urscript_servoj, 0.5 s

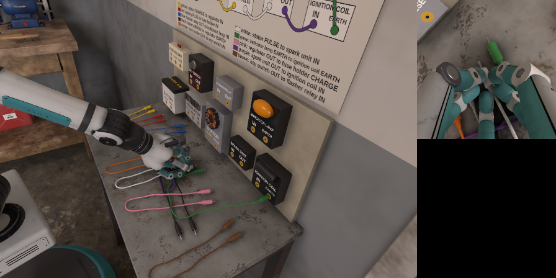R joints 32 -9 130 32 17 140, 523 -246 24, 66 -23 -71, -67 24 -70, 17, tips 0 -16 147, 16 -5 146, 10 13 147, -10 14 147, -16 -5 147. Torso joints 358. Base. Camera 145 -693 553, 59 55 -59, 71 -70 5
servoj([0.5653, -0.1515, 2.2683, 0.5659, 0.3041, 2.4382])
rq_move(228)
set_thumb([0.000, -0.016, 0.147])
set_index([0.016, -0.005, 0.146])
set_middle([0.010, 0.013, 0.147])
set_ring([-0.010, 0.014, 0.147])
set_little([-0.016, -0.005, 0.147])
set_torso([0.358])
set_base([0.000, 0.000, 0.0000])

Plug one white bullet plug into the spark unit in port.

servoj([0.5638, -0.1479, 2.2633, 0.5634, 0.3038, 2.4425])
rq_move(220)
set_thumb([0.000, -0.019, 0.147])
set_index([0.018, -0.006, 0.146])
set_middle([0.011, 0.016, 0.147])
set_ring([-0.011, 0.016, 0.147])
set_little([-0.018, -0.006, 0.147])
